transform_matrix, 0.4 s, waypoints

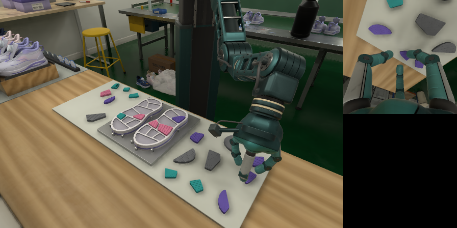R 641 -110 893, -1 0 -100, -73 68 1, 36, tips 0 -26 152, 23 13 153, -23 13 152. Base. Camera 934 -347 1300, -79 15 -59, 19 98 -1
matrix: -0.682 -0.731 -0.010 0.641 -0.731 0.682 0.001 -0.110 0.007 0.008 -1.000 0.893; gripper: 0.036; thumb: 0.000 -0.026 0.152; index: 0.023 0.013 0.153; middle: -0.023 0.013 0.152
base: 0.000 0.000 0.000

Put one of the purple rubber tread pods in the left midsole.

matrix: -0.643 -0.766 -0.002 0.680 -0.766 0.643 -0.002 -0.183 0.003 0.001 -1.000 0.877; middle: -0.023 0.014 0.152
